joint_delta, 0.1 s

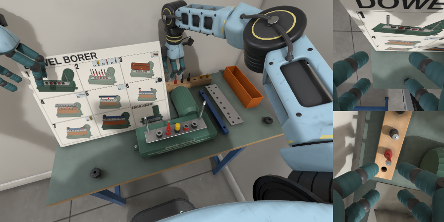R joints 108 18 -124 49 -59 82 9, 620 -201 906, 0 0 -100, -97 -25 1, 21, tips 19 -19 131, 19 18 131, -19 19 131, -19 -19 131. L joints 116 44 -94 82 -73 106 -50, 510 240 1054, 0 0 -100, 0 -100 0, 45, tips 19 30 131, 19 -30 131, -19 -30 131, -19 30 131. Torso joints 602. Base. Head -17 52. Camera 126 -21 1295, 59 -18 -79, -29 -96 0

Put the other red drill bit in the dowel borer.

R488502497505496485502499t500500500i500500500m500500500r500500500 L500500500500500500500499t500500499i500500500m500500500r500501500 B500500500 E501500
